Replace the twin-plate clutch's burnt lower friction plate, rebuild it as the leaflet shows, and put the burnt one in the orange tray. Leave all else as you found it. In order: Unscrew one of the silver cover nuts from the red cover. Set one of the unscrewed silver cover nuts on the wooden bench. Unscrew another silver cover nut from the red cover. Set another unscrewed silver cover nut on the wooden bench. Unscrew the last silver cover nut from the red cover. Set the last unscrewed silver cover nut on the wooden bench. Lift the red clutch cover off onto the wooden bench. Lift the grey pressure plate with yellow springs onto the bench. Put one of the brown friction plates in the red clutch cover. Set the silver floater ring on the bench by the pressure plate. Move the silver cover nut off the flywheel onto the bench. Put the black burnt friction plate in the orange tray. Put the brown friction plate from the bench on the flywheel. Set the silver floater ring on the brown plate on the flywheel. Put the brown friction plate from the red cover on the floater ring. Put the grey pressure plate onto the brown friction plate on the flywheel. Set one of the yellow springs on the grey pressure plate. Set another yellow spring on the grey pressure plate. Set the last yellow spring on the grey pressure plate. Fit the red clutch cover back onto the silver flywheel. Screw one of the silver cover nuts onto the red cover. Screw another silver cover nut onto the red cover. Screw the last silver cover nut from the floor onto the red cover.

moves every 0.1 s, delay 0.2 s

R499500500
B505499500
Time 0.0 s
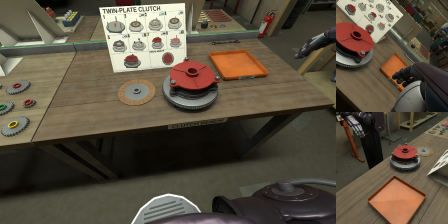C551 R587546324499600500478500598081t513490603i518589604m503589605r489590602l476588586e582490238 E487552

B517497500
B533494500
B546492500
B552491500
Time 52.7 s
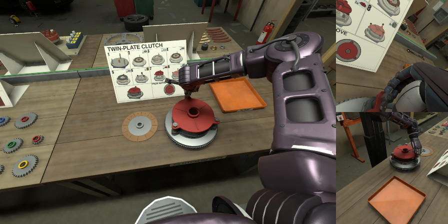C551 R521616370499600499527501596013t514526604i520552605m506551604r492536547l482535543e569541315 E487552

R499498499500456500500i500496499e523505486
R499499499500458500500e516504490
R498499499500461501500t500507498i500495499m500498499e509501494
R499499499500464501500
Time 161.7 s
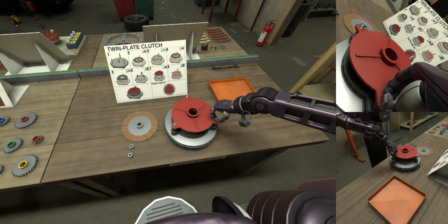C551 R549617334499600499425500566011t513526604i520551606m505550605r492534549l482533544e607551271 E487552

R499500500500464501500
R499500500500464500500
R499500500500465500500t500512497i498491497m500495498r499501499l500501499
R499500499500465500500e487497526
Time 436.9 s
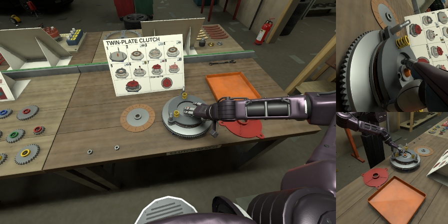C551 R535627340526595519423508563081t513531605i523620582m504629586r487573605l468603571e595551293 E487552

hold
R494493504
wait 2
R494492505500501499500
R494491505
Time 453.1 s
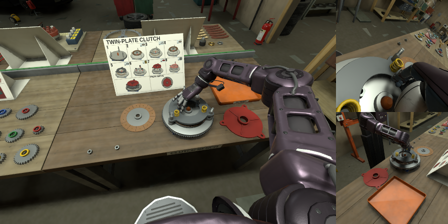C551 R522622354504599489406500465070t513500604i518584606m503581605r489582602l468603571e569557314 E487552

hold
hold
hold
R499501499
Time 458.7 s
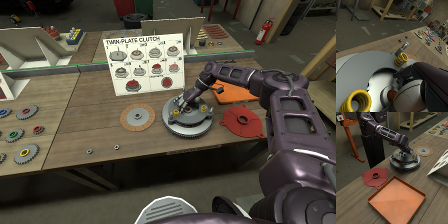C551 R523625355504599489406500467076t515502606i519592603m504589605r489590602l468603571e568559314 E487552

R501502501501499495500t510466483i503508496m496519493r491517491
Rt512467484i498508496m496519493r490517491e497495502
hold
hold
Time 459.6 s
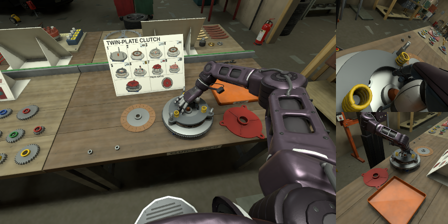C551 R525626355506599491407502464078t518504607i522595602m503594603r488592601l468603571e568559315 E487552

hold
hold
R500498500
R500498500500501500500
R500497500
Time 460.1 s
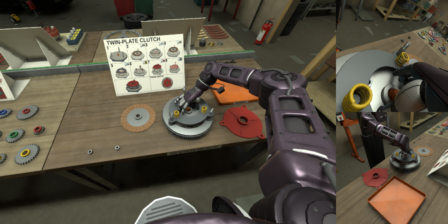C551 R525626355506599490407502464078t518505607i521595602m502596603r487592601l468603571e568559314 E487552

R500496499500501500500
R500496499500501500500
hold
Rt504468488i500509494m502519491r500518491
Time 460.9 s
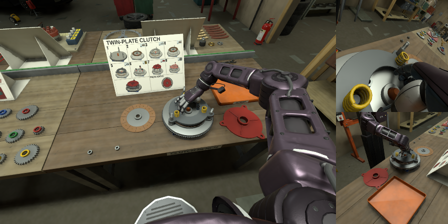C551 R525626355505599489406501465078t518508607i520597599m503598603r489594601l468603571e569559314 E487552

R498496498t493464487i501516489m503518490r496517490
R497495498500499500500t496462488i504516489m503518490r494517490
R496494499
R496493499501498500500
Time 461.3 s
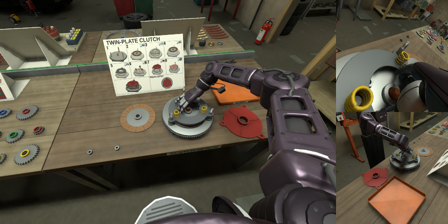C551 R525626355506599489406502466078t516510607i518600598m504601602r489597599l468603571e569559314 E487552

hold
hold
hold
R496492499
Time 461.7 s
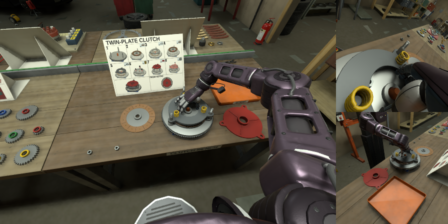C551 R525626355506599490406503466078t515510607i518600598m504601602r489598599l468603571e569558313 E487552

R495491499
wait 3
R495491499
R495490499
R495489499
hold
R495489499
hold
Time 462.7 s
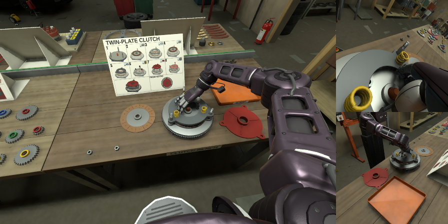C551 R525625355507599490406503466078t515510607i518600599m505601602r489598600l468603571e569558313 E487552

hold
R495489499
R495488499
hold
R495487499
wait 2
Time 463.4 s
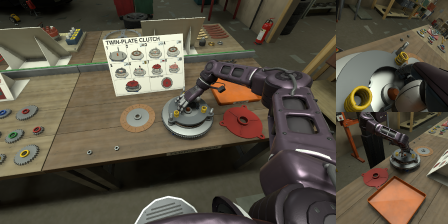C551 R525625355507599490406503466078t515510607i518600599m506601601r489598600l468603571e569558313 E487552

R495488499
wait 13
R496491499
R496492499500499502500
R496494499
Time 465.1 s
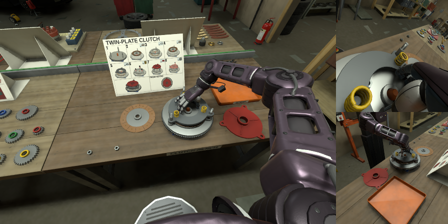C551 R525624355507599490406503466078t515510607i518600599m506601601r489597600l468603571e569557313 E487552

R496495499
R496496499500498502500
R496497499
R496498499
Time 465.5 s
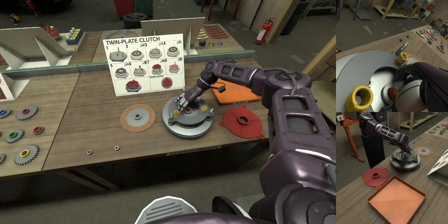C551 R525625355506599490406502466078t515510607i518600599m506601601r488598600l468603571e569558313 E487552

R496499499
R496500499499499501500
hold
hold
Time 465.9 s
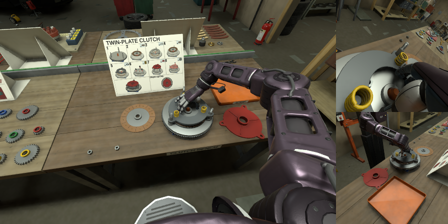C551 R525625356505599490406501466078t515510607i518600599m506601601r489597600l468603571e569559314 E487552

Rt497476495i502503499m497497502r500498501
Rt496498497i500492504m496486505r501491503
Rt494499497i500494504r501493502
Rt491502497i500498501r500498500
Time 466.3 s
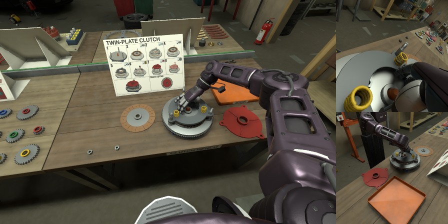C551 R525625356504599489406500466078t515508607i518598600m506599603r489595601l468603571e568559314 E487552

R501500499500499500500t493499497i500497501m499496501r500498500
hold
Rt499498498i500498501r500498501
Rt502499498
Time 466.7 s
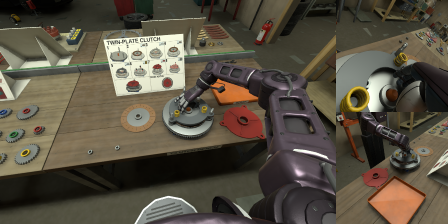C551 R525625355504599489406500465066t506511603i518591603m502587607r490589602l468603571e569559314 E487552

Rt504501498
Rt506502498
Rt507503498
Rt508503497
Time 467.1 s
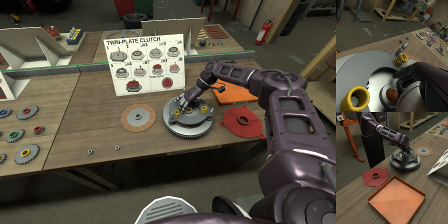C551 R525625356504599489406500465063t509513601i518591603m502586607r490588603l468603571e569559314 E487552

Rt506505497
R499499499501498500500t501505497
R499498500501493499500t497504498
R498498500502489498500t496502499
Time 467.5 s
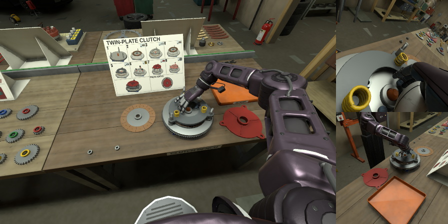C551 R525625355504599489406500465059t517517598i518591603m502586607r490588603l468603571e568559314 E487552

R497498501502488498500t497501499
R498498501502488498500
R498498501502488499500t499500500e487495506
R498499500502488499500e486490507
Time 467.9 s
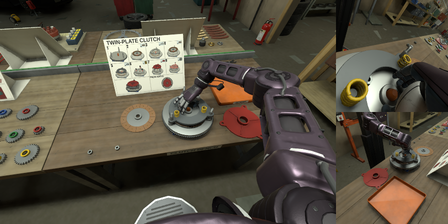C551 R525625356507599492413503451056t513520596i518591603m502586607r490588603l468603571e565559316 E487552

R498499500502487498500e483487508
R499499501501490498500e485489506
R499498500501495499500
hold
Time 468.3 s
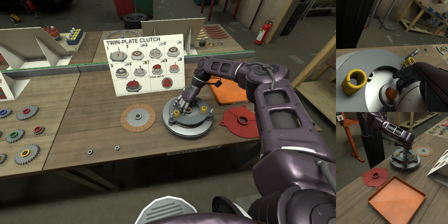C551 R524625357511599497424506436056t512520596i518591603m502586607r490588603l468603571e558555319 E487552

hold
hold
hold
hold
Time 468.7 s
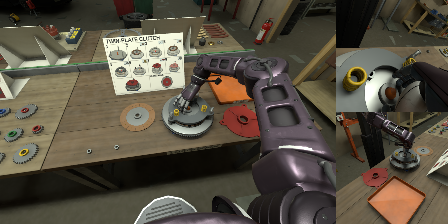C551 R524623357511599497424506435056t512520596i518591603m502586607r490588603l468603571e558553319 E487552

Ri501506498m501513497r499510496
Ri501507497m501514497r499511496
hold
Ri500503498r499509496
Ri500502499m501503498r499512494
Rm501504498r498515492
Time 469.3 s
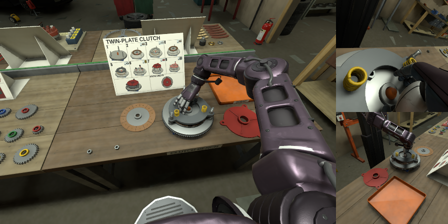C551 R525623357511599497424506435066t512520596i519597601m503599604r489595601l468603571e558553319 E487552

Rm501503499r498516491
Rr497517489
hold
R495498497m500499501r498516489
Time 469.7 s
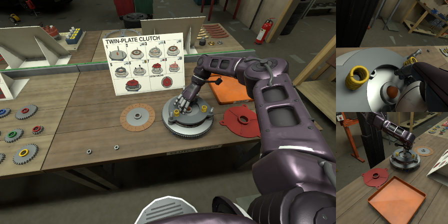C551 R525624357511599497424507435068t512520596i519599600m503602603r489598600l468603571e557553319 E487552

Rm500498501r498516489
Rr498516490
Rr498515491
R495498497r498514492
R495500497
R495502497
R495504497r497514491
Rr496514491
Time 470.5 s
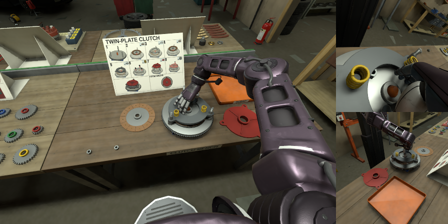C551 R525624357511599497424507436067t512520596i519599600m504601603r489599599l468603571e557553319 E487552

R495502497r495514491
Rm499499500r493514491
Rr492514491
Rm498499500r491514490
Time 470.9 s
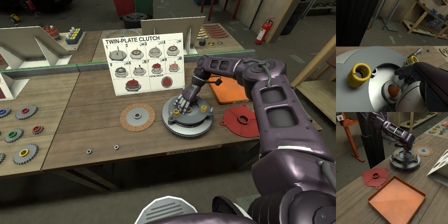C551 R525625358510599497424506435067t512520596i519599600m503601603r489599599l468603571e557554319 E487552

Rt502491505m499499500
Rt504483507r491514490
Rt509477505m501499500r492514491
Rt515470500m501501500r492513492
Rt518467496m502504499r492514493
Rt518467494m502508498r492515492
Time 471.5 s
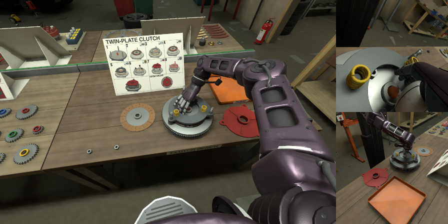C551 R525624358510599497424506435071t513515602i519599600m503599604r489596599l468603571e557554320 E487552

Rt517466491m502513496r491517491
Rt515466489i500503498m501517493r490517491
Rt512465489i499504498m500518491r488517491
Rt511464488i499506496m498516492r486517491
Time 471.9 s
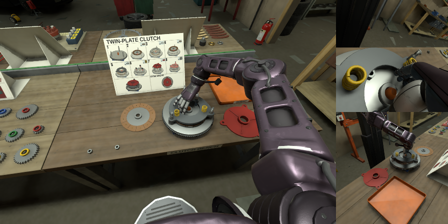C551 R524624358510599497425506434076t521509606i519598601m504596606r490593601l468603571e557554320 E487552

hold
hold
Rt516463486i502500500m499505496r499511494
Rt521463484i504503498m500508493r499514492
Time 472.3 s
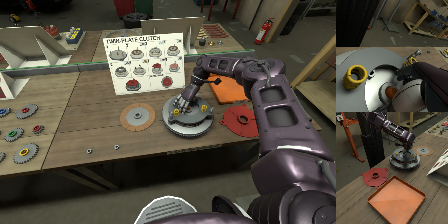C551 R524624358510599497425506434077t520509607i517598600m503598605r489594602l468603571e557554320 E487552

Rt488474493i502509495m500517492r498517491
Rt484478494i500508496m498519492r495518491
Rm496519491r491518491
Rt477467486i500507495m496519490r489517490
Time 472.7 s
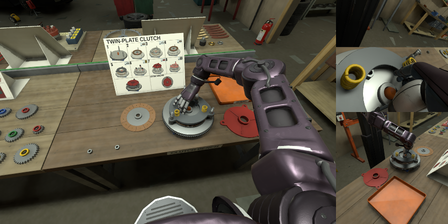C551 R525624358510599497424506435077t520509607i519599600m505597605r491594601l468603571e558554319 E487552

Rt476464482i501508494m498518490r488516489
Rt475465480i504511492m501518489r488516489
Ri508515488m506518489r490516489
Rt489463482i511515488m511518489r492516489
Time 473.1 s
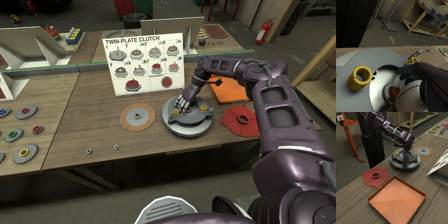C551 R525625357510599497423506436078t505511606i516601598m500602603r486598600l468603571e557554320 E487552

Rt495461484i514515488m514518488r494516488
hold
hold
Rt506462490i501515487m497518488r498517489
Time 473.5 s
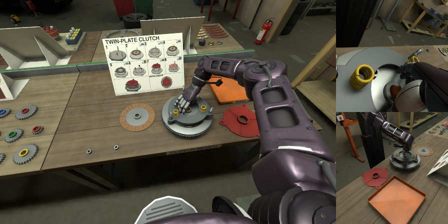C551 R525625358510599496423505437079t502513605i519603596m504605602r487599599l468603571e557554319 E487552

Rt509462490i499516487m493518488
Rt512463490i498516487m489518488r497517489
R495501497t510461489i497515487m486517488r496517489
R496500497t501460488i497515487m485517487r495517489
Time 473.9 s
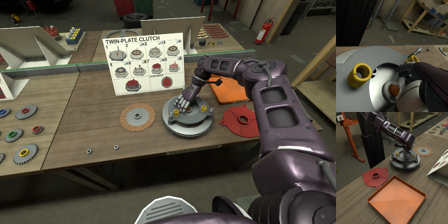C551 R525625358510599497424506436079t506514607i520604596m507606602r487599598l468603571e556554319 E487552

R497500497t490460485m485517487
R498499498
R497498499
R495497500
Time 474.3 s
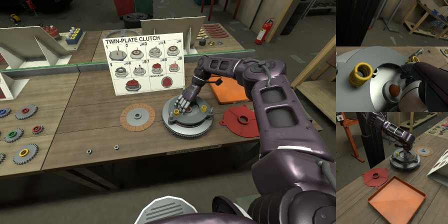C551 R525625357511599497425506435079t505514606i516605595m500606602r485599599l468603571e557554319 E487552

R495495501
R495494500
R495493500e498493502
R495492500
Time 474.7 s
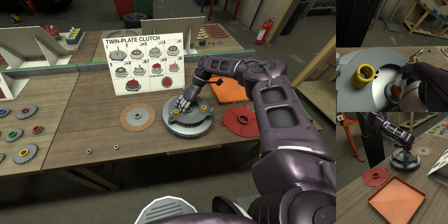C551 R526625357511599496424506435079t502514606i514605594m497607602r483601598l468603571e557554319 E487552

hold
hold
R494491500
R494490500
R495489500
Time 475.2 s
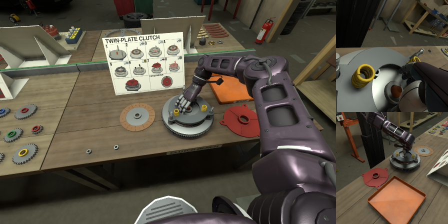C551 R526624357512599496424507435079t502514606i514605594m497607602r483601598l468603571e557552319 E487552

R495488500
R495488500
R494488500
hold
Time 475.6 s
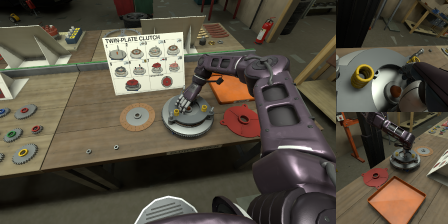C551 R526623357513599497424507435079t501514606i514605594m496607602r483601598l468603571e557551319 E487552

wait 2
R494488500
R494487500
R495486501e498493501
R495486501e497492501
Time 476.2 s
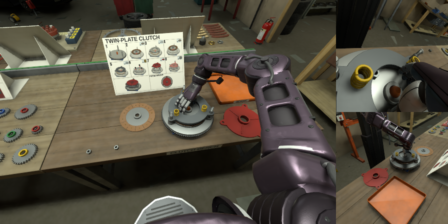C551 R526623357513599497424508435079t501514606i514605594m496606602r484601598l468603571e557551319 E487552

R494486501e497493502
R494486501
R494486501
R494485501
